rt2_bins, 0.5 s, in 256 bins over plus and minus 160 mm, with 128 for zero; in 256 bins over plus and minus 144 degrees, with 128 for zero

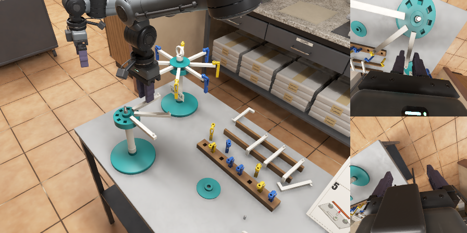R 608 -211 1024, 9 0 -100, 0 -100 0, 94. L 458 143 1041, 0 0 -100, 36 -93 0, 24. Base. Camera 643 820 1594, -28 -68 -68, -92 39 0

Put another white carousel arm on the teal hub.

0 128 128 128 128 128 128 0 74 194 155 128 128 127 185 128 128 128
